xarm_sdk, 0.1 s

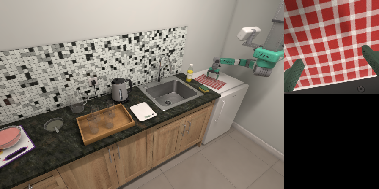R 487 -40 916, -1 0 -100, -97 -23 1, 110. Base. Camera -566 1566 1837, 72 -41 -57, -50 -87 -1
arm.set_servo_cartesian([487.1, -39.6, 916.1, 179.3, 0.3, -76.4])
arm.set_gripper_position(850)
base.move(0.0, 0.0, 0.0)

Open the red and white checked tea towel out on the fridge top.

arm.set_servo_cartesian([500.7, -41.7, 888.1, 179.7, 0.0, -77.6])
